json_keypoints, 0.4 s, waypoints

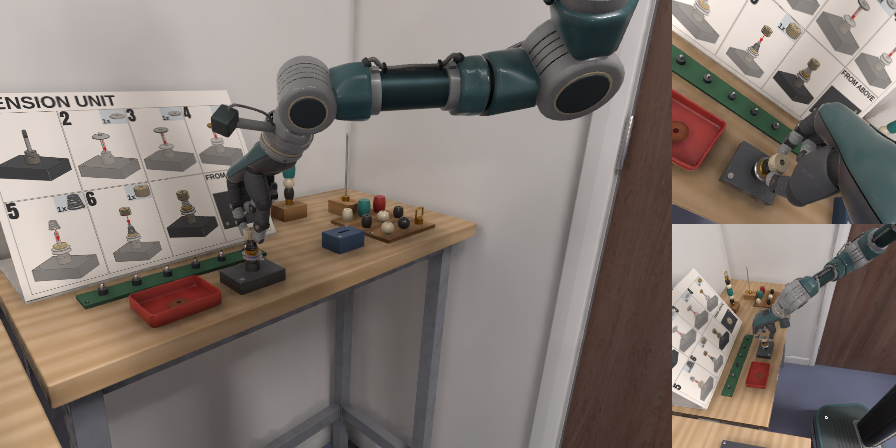R 487 -197 932, 0 0 -100, 98 -19 0, 12, tips 16 28 125, 15 65 125, 7 44 70, -10 42 63, -22 40 57. Base. Camera 26 254 1154, 54 -78 -31, -82 -57 2
{"arm": {"points": [486.4, -196.9, 1052.3, 471.2, -193.5, 932.3, 502.3, -199.6, 932.4], "thumb": [15.5, 28.0, 124.8], "index": [14.9, 65.1, 125.4], "middle": [6.9, 44.2, 70.3], "ring": [-9.6, 42.1, 62.5], "little": [-21.9, 40.4, 56.9]}, "base": [0.0, 0.0, 0.000]}

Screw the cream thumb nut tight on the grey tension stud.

{"arm": {"points": [486.8, -197.1, 1052.3, 474.5, -194.3, 932.3, 499.7, -199.3, 932.3], "thumb": [-0.7, 33.4, 124.2], "index": [30.1, 59.3, 124.7], "middle": [6.9, 44.2, 69.4], "ring": [-9.6, 42.1, 62.6], "little": [-21.8, 40.4, 57.1]}, "base": [-0.1, 0.0, 0.000]}
